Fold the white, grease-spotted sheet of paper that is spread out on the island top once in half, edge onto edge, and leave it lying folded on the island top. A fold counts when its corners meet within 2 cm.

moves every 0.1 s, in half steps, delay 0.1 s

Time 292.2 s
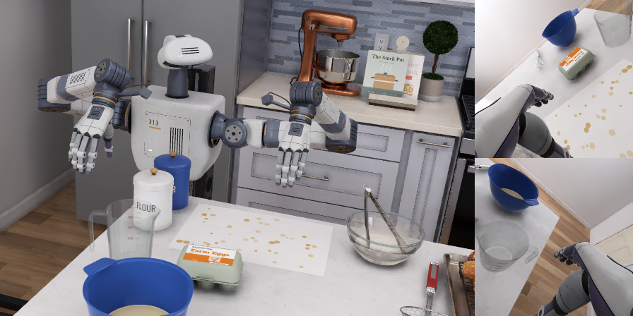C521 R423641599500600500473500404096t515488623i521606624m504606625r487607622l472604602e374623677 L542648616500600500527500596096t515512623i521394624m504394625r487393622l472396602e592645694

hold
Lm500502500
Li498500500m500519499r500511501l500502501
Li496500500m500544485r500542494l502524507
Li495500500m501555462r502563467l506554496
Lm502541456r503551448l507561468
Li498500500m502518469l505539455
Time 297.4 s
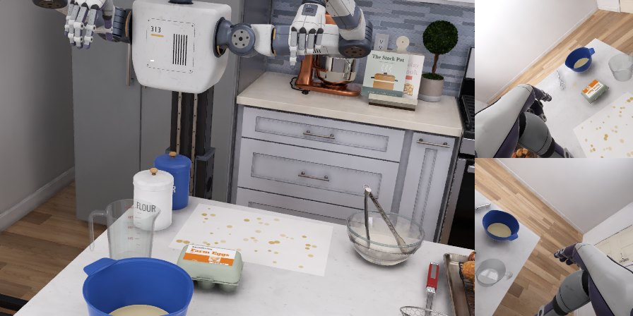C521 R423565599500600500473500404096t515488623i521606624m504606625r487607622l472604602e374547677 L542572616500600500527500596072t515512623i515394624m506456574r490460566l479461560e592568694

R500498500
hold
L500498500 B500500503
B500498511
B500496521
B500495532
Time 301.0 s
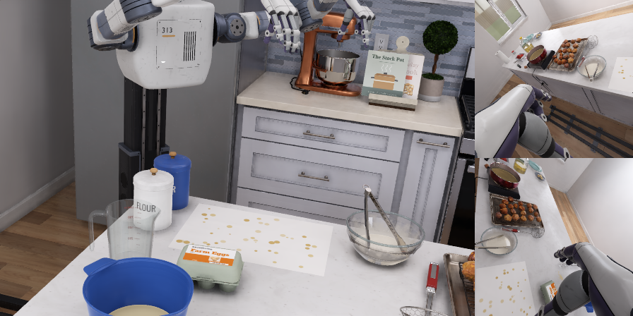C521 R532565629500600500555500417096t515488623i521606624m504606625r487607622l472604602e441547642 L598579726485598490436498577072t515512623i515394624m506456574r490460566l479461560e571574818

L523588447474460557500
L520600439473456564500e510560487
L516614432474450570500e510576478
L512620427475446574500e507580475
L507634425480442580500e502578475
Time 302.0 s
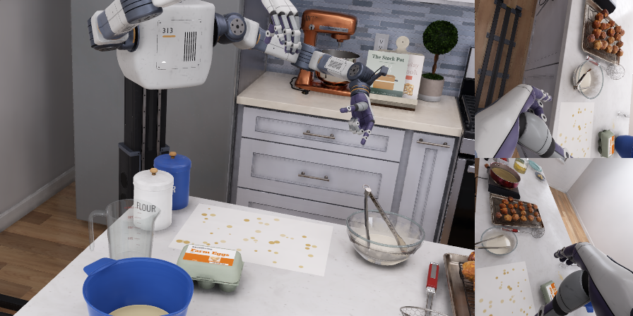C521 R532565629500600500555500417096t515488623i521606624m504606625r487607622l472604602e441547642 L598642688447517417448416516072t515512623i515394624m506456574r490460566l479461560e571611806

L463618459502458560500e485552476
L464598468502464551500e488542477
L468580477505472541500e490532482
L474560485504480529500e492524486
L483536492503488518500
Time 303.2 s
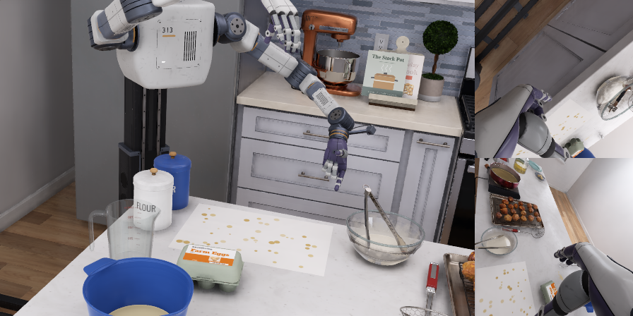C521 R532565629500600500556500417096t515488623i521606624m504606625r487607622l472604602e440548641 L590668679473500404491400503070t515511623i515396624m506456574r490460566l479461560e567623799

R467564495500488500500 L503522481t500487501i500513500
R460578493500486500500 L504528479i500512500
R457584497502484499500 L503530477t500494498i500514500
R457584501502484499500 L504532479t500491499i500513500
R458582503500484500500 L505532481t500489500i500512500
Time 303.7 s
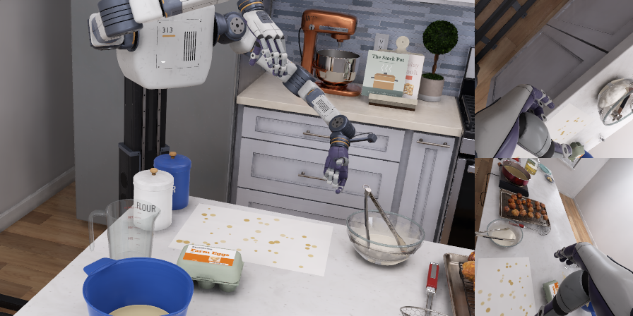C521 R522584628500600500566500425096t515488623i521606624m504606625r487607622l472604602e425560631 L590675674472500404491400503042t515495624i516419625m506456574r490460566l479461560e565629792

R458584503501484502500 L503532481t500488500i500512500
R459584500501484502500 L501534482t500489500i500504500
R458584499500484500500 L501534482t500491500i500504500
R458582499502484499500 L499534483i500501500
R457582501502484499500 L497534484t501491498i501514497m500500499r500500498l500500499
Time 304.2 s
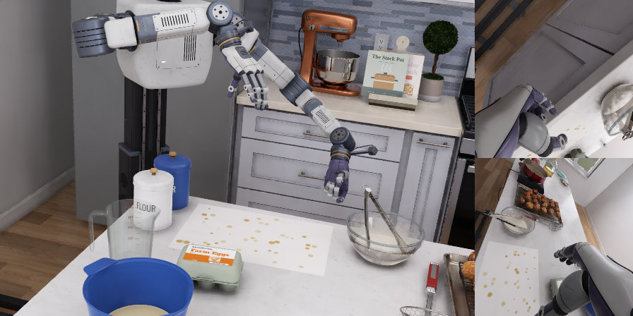C521 R511607628500600500576500435096t515488623i521606624m504606625r487607622l472604602e410573627 L591684669472500404491400503020t515479624i516430625m506456574r490460566l479461560e563635784

R457584501500484500500 L497536484t500496500i499502500m500500501r499500500
R459584500500484500500 L498534486t501490498i501509498m500500499r500500499
R459584500500484500500 L498534486t499503501i499495501m500500501r500500501
R459582500501484502500 L498534486t499502501
R463570501501486502500 L497530488l500500501
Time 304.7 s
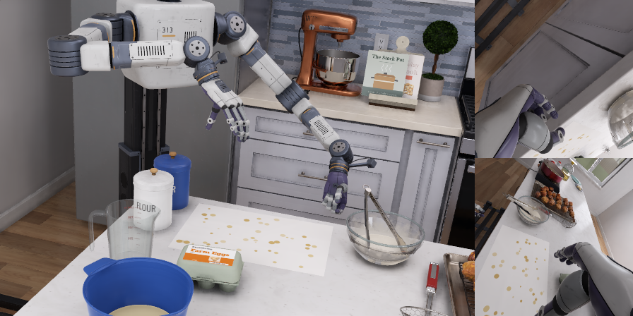C521 R500630629500600500585500448096t515488623i521606624m504606625r487607622l472604602e395585627 L590694664472500404491400503011t516472624i516437624m506457574r490460566l479461559e559640776

R470556500500488500500 L499526492
R483534501 L500516496
hold
R500502500
hold
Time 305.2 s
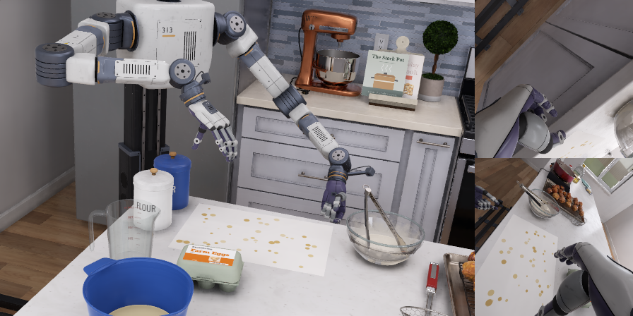C521 R494640629500600500589500454096t515488623i521606624m504606625r487607622l472604602e390589628 L590698663473500404491400503015t515474625i515433625m506456574r490460566l479461560e557642774

R500500500
R506520499 L499500498
R516550497 L498500494
R524578496 L497500488
R526594495 L498500486
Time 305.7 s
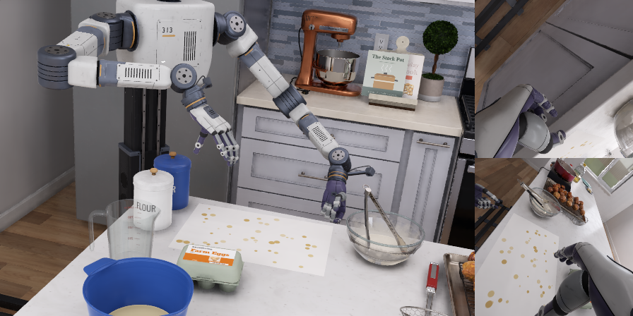C521 R496647628500600500589500454096t515488623i521606624m504606625r487607622l472604602e393594628 L590698662473500404490400503015t515474625i515433625m506456574r490460566l479461560e557642773

R523604497 L496500485
R516604497 L494500485
R510606498 L494500487
R506604499 L496500486499498498500
R503594501 L496500486
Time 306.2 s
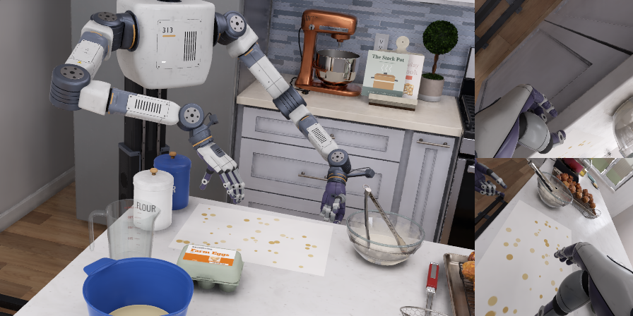C521 R501675627499600500589501454096t515488623i521606624m504606625r487607622l472604602e400608631 L589698658473500404490400503015t515474625i515433625m506456574r490460566l479461560e557642770

R500572500 L496498486500500500500
R500556500 L496498486
R500548500 L496500485
R500540500 L494500487
R500528500 L496500491
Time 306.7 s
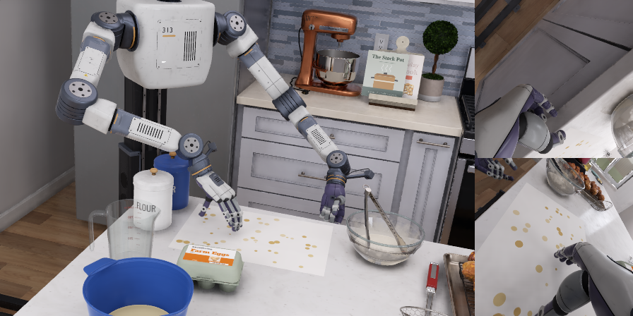C521 R502692628500600500589500454096t515488623i521606624m504606625r487607622l472604602e402616634 L588698654473500404490401503015t515474625i515433625m506456574r490460566l479461560e556642766

R498516501
L501500497
hold
hold
hold
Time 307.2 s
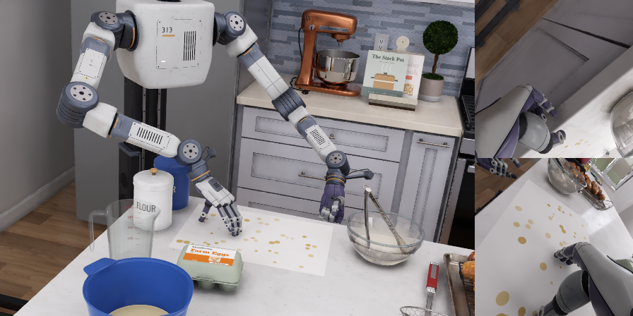C521 R502694628501600499589499454096t515488623i521606624m504607625r487607622l472604602e402617634 L587698653473500404490401503015t515474625i515433625m506456574r490460566l479461560e556642766

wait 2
Rm501499501 L502502499
hold
L501502497
Rm501499501
hold
R500508504
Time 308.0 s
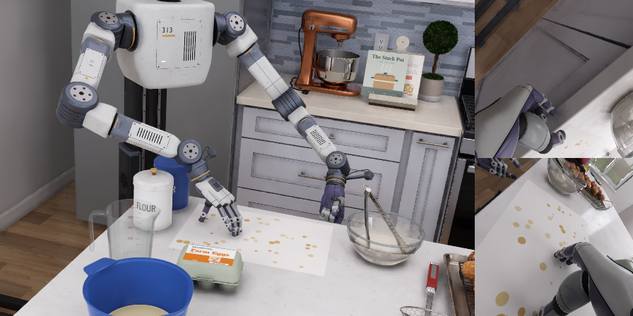C521 R502694628501600499589498454096t515488623i521606624m504607625r487607622l472604602e402617634 L587698653473500404490401503015t515474625i515433625m506456574r490460566l479461560e556642765

R507508517m501499501
R513506531503500503500
R516506543503502503500t501500500
R519506549
R520506550502504504500
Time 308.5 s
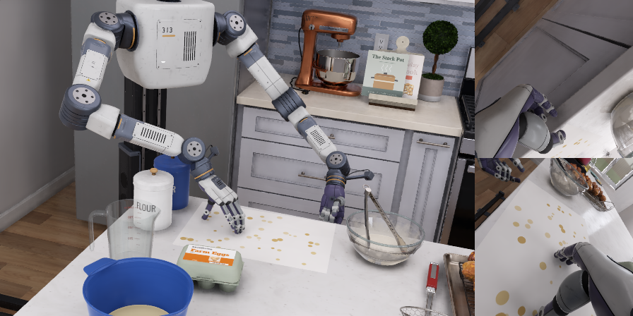C521 R505694634501600499588499452096t515488623i521606624m504608625r487607622l472604602e405620636 L587698653473500404490401503015t515474625i515433625m506456574r490460566l479461560e556642765

R519506549m501497501
R516506541503502503500
R511506530m501496501
R504506515t499500500
hold
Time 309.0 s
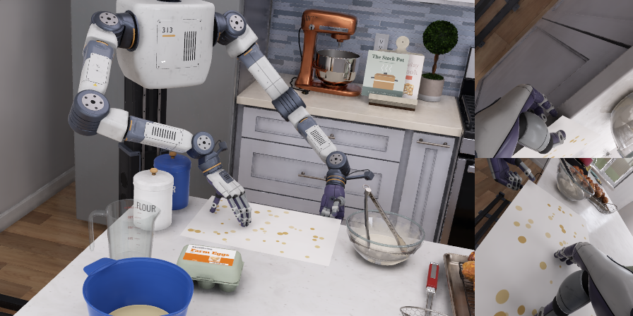C521 R509694644501600499587499450096t516488623i521606624m504608625r487607622l472604602e409623638 L588698653473500404490401503015t515474625i515433625m506456574r490460566l479461560e556642765

hold
Rm501496501 L501498497t500494500i500503501
L502496495501502502500
Rm501495502 Lt500494500i500504500
Lt500495500i500507500
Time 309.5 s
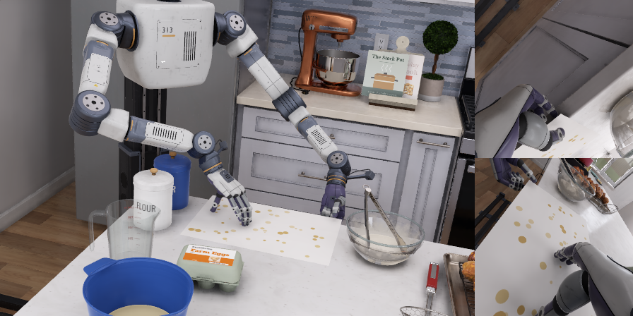C521 R509694644501600499587499450096t515488623i521606624m504607625r487607622l472604602e409623638 L588697653472500404491400503008t515469625i515436626m506456574r490460566l479461560e556642765

Lt500495500i500507500
Rm502495501 Lt500495500i501506500
Lt500495500i501507500
Lt500495500i501507500
Lt500494500
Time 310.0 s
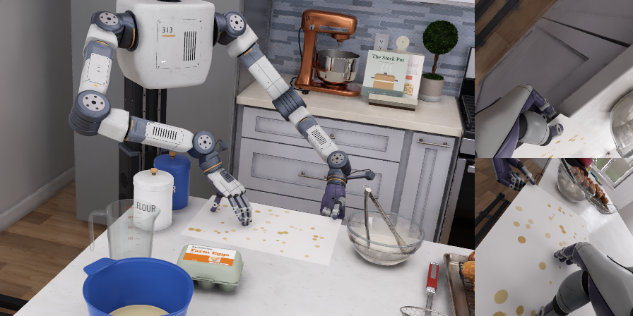C521 R509694644501600499587499450096t515488623i521606624m505606626r487607622l472604602e409623638 L588697653472500404491400503000t515461625i516446626m506456574r490460566l479461560e556642765

Lt500497499i501505499
Lt501492497i502510497m500500498r500500498l500500498
Rm500496500 Lt501487494i502516494m500500497r500500497l501500497
Lt501484494i502517493m500500497
Lm500500497r500500497l501499497
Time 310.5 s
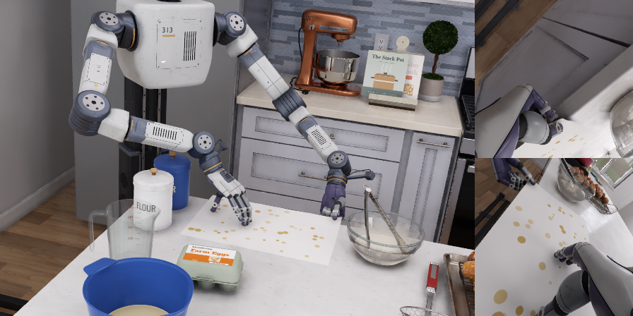C521 R509694644501600499587499451096t515488623i521606624m505606625r487607622l472604602e409623638 L588697653472500404491400503000t516462625i518449626m506456572r490460564l479461557e556642765

Lm500500497r500500497
Li494512495m500500497r500500497l501500498
Li494508496m500500497r500500497l500500498
Li496509496m500500497l500500498
Rm499495502 Lt511488497i502513494m500500497r500499497l500500498
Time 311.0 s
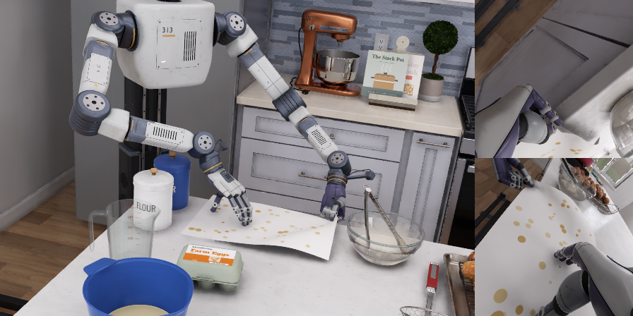C521 R509694644501600500587499451096t515488623i521606624m505607625r487607622l472604602e409623638 L588697653472500404491400503000t505455622i518453624m506456567r490460560l479460554e556642765

Lt511488497m500500497l500499498
Rm499495502 Lm500500497r500499498
L500500500499500498500m500499498
Rm499495501 L502496499498500490500r499499499l500499499
L502494499497500482500m500499499
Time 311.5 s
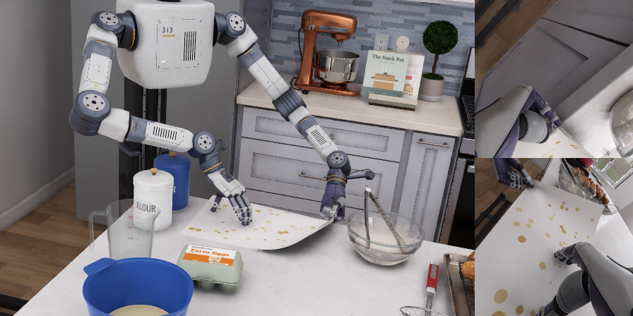C521 R509694644501600499587499451096t515488623i521606624m505606625r487607622l472604602e409623638 L588697653472500404488401503000t505455622i518454624m506456563r490459557l478459552e556642765

L500490500494500476500l500499499e505498522
Rm499495501 L498486501493500473500r500499499e505500526
L498486501490500472500e502502525
L496486502490500472500r500499499e500502524
Rm499495501 L496486500492500471500
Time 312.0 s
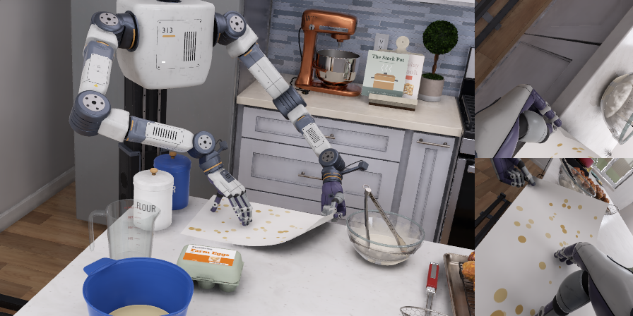C521 R509694644501600499587499451096t515488623i521606624m504606625r487607622l472604602e409623638 L587694653472500404464407510000t505455622i518455624m506455563r490458556l478458551e557642772

L496484500492500471500
L494486501492500471500
L494484501492500471500
Rm499495501 L494484501490500472500
L492482501490500472500
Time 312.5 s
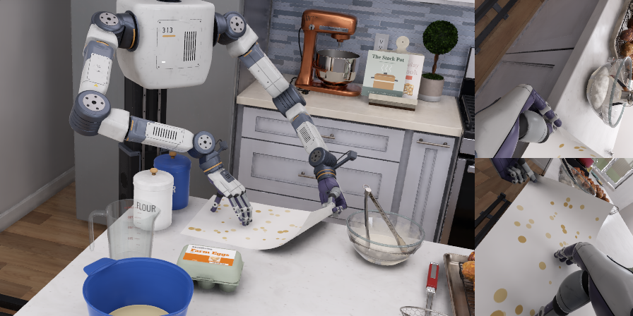C521 R509694644501600500587499451096t515488623i521606624m504606625r487607622l472604602e409623638 L586689653472500404440422517000t505455622i518455624m506455563r490457556l478458551e557642776

L490482502490500472500
Rm499496501 L490482502492500471500
L490482502492500471500t511488497
L487482501492498471500
L488482503490498472500
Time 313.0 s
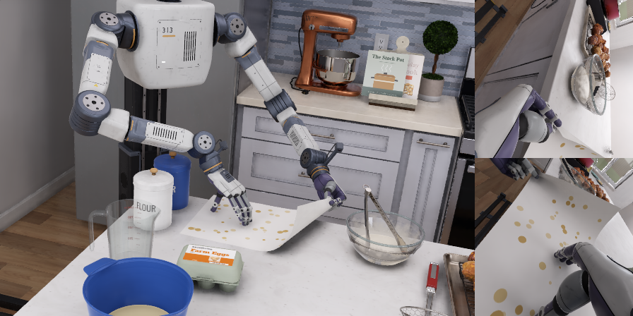C521 R509694644501600500587499451096t515488623i521606624m504606625r487607622l472604602e409623638 L583684654472501404421443522000t505454622i518455624m506455563r490457556l478458551e547650780

L488482503490500472500
L488482503492500471500
L486482502493500473500
Rm500497501 L484482503493500473500
L484480503490500472500
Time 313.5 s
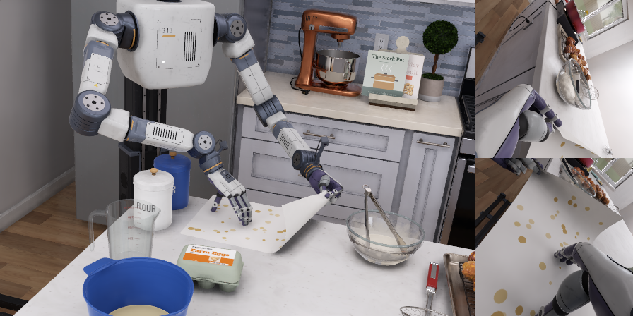C521 R509694644501600500587499451096t515488623i521606624m503606625r487607622l472604602e409623638 L579679655472501404409468526000t505454622i518455624m506455563r490457556l478458551e539655781

L482480503490500472500
L483480505490500472500
L481482506492500471500
L478482505492500471500
Rm500497501 L478484505490500472500
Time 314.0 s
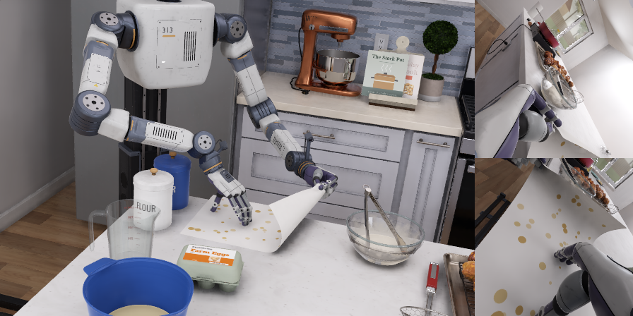C521 R509694644501600499587499451096t515488623i521606624m504606625r487607622l472604602e409623638 L574673657472501404404496528000t505454622i518455623m506455563r490457556l478458551e533658783

L478484505490500472500
L475484507492500471500
L472484506493500473500
L470484506491500473500
R497500499m500498501 L468486507490500472500
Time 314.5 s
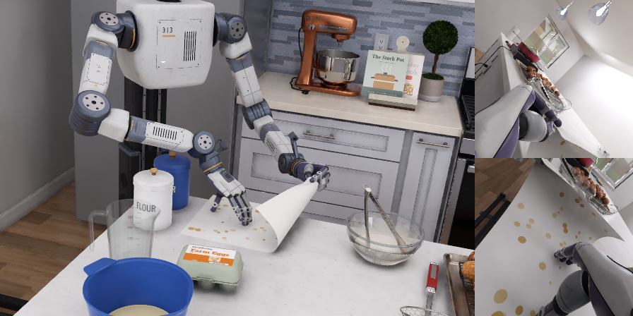C521 R509694644501600499587499451096t515488623i521606624m504606625r487607622l472604602e409623638 L566668659473500404407524527000t505454622i518455623m506455563r490457556l478458551e529659785

R497474499 L467488510492500471500
R497442499 L466488508492500471500e481506506
R496414500m500501500 L463488510490500472500e480506504
R490398502500500500500m500502499 L458490514490502472500e481504506
R487392506 L456492515492502471500
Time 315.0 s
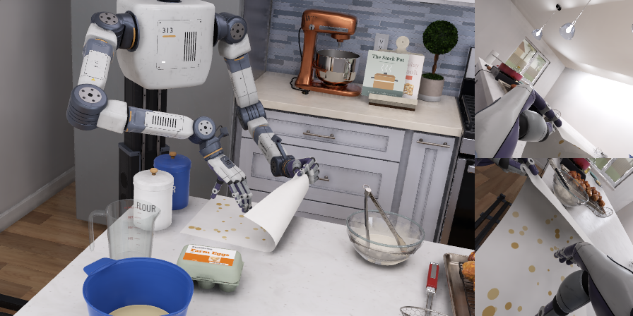C521 R508678644500600500587500450096t515488623i521606624m504605626r487607622l472604602e407615633 L557665661473500404417550524000t505453622i518455623m506455563r490457556l478458551e523661787

R485394504 L452494514492500471500
R484398503 L445498515490498472500
R482400503 L442500516488498472500
R485412504 L436504519488498472500
R489428505 L430504519488498472500
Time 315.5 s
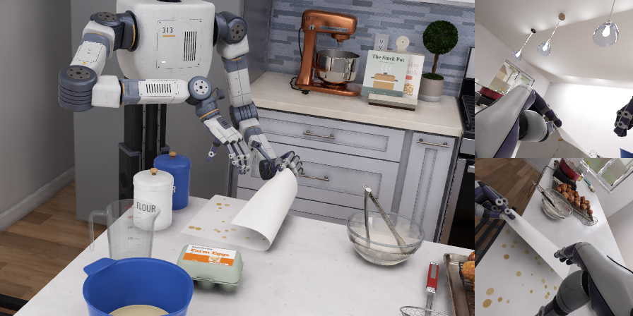C521 R503651646501600500587500450096t515488623i521606624m504606625r487607622l472604602e403602629 L542665666474499403433572517000t505453622i518455623m506455563r490457556l478458551e516662789

R492446501 L423510522489498474500
R494466501 L424514522488498477500
R498484501 L435516517489498481500
R500496500 L454514513492498486500
L476508506
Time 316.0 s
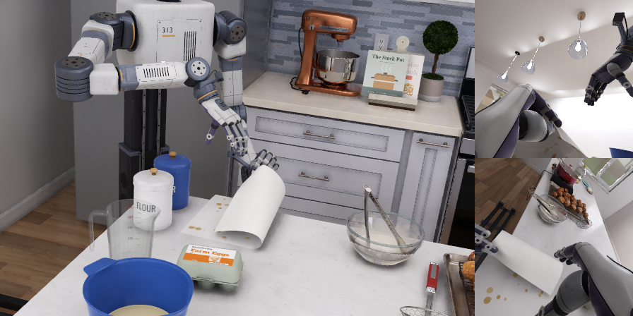C521 R502642646500600500587500450096t515488623i521606624m504606625r487607622l472604602e402597628 L524668671476495403448585508000t505453622i518456623m506455563r490457556l478458551e506664791

hold
L500500500
hold
R500500500
hold
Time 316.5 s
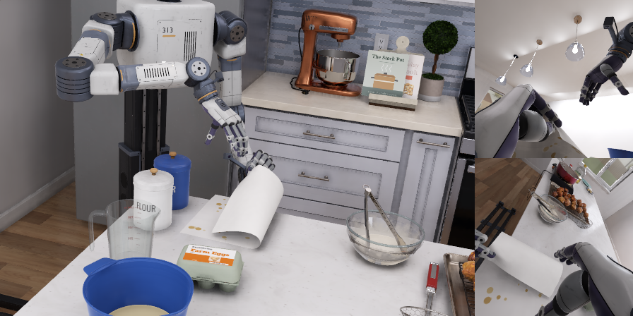C521 R502642646500600500587500451096t515488623i521606624m504606625r487607622l472604602e402597628 L523668671476494403449586508000t505453622i518456623m506455563r490457556l478458551e506664791

hold
R507500497500508500500 L494504502499500498500
R518502492500518500500 L483508507497500497500
R529504487500526500500 L474512511496498495500
R536508487500532500500 L469514513495498493500
